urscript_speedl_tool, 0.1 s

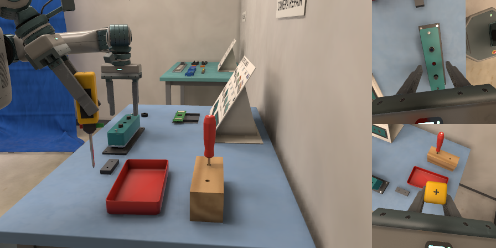R -205 170 687, 51 85 9, 16 0 -99, 42. L -219 294 1098, 0 100 0, -99 0 10, 72. Camera 402, 0 30 96, 100 0 0

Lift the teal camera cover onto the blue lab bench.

speedl(in_tool([0.000, 0.000, 0.000, 0.00, 0.00, 0.00]), a=5) # right
rq_move(191) # right
speedl(in_tool([-0.002, -0.002, 0.040, 0.00, 0.00, 0.00]), a=5) # left
rq_move(112) # left
